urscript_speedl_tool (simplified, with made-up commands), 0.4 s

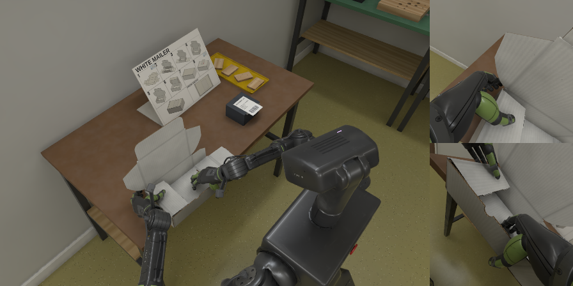R -36 1110 704, -3 100 1, -91 -3 41, 84, tips 15 2 125, 21 98 125, 3 104 124, -12 95 122, -27 95 107. L -241 1052 659, 21 56 80, 97 -22 -10, 75, tips 17 0 124, 21 -91 126, 4 -90 125, -13 -92 122, -27 -91 108. Base. Camera 1984, 0 76 65, 100 0 0

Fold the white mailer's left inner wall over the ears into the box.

right: speedl(in_tool([0.000, 0.000, 0.000, 0.00, 0.00, 0.00]), a=5)
right: rq_move(30)
right: set_thumb([0.000, -0.007, 0.000])
right: set_index([0.000, 0.003, 0.000])
right: set_middle([0.000, 0.000, 0.000])
right: set_ring([0.000, 0.000, 0.000])
right: set_little([0.000, 0.000, 0.000])
left: speedl(in_tool([-0.034, 0.007, 0.007, 0.21, -0.27, -0.87]), a=5)
left: rq_move(88)
left: set_thumb([0.000, -0.022, -0.001])
left: set_index([0.000, 0.020, 0.000])
left: set_middle([0.000, 0.023, 0.000])
left: set_ring([0.000, 0.021, 0.000])
left: set_little([-0.001, 0.015, 0.003])
set_base([0.000, 0.000, 0.000])
